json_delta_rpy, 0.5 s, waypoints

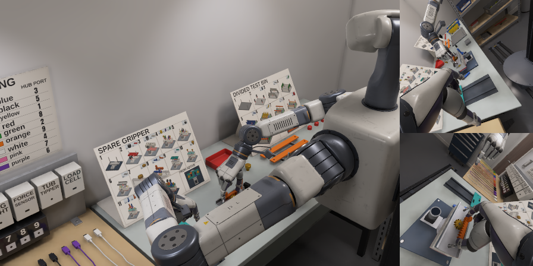R 496 5 98, 0 1 -100, 0 100 1, 38, tips 15 11 124, 15 83 125, 6 45 62, -10 43 56, -22 42 51. L 415 296 169, 0 0 -100, -9 100 0, 71, tips 15 12 123, 15 -105 124, 6 -43 75, -10 -40 66, -21 -39 59. Base. Camera -325 947 1059, 63 -60 -50, -69 -72 0

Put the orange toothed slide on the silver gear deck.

{"right": {"position": {"x": 0.0, "y": 0.0, "z": 2.0}, "rotation": {"roll": 0.1, "pitch": 0.0, "yaw": 0.0}, "grip": 0.45, "thumb": {"thumb_x": -0.1, "thumb_y": -4.6, "thumb_z": 0.1}, "index": {"index_x": -0.1, "index_y": 4.8, "index_z": 0.1}, "middle": {"middle_x": 0.0, "middle_y": -0.5, "middle_z": 0.2}, "ring": {"ring_x": -0.3, "ring_y": -0.6, "ring_z": 0.1}, "little": {"little_x": 0.7, "little_y": -1.0, "little_z": 1.0}}, "left": {"position": {"x": 11.2, "y": -31.6, "z": -20.0}, "rotation": {"roll": 0.1, "pitch": 0.0, "yaw": 18.2}, "grip": 0.56, "thumb": {"thumb_x": 0.1, "thumb_y": -13.3, "thumb_z": 1.7}, "index": {"index_x": 0.0, "index_y": 11.1, "index_z": 1.4}, "middle": {"middle_x": -0.1, "middle_y": 0.2, "middle_z": -0.3}, "ring": {"ring_x": 0.0, "ring_y": 0.0, "ring_z": 0.2}, "little": {"little_x": -0.3, "little_y": -0.7, "little_z": -1.0}}, "base": {"forward": 0.0, "left": 0.4, "turn_left": 0.0}}
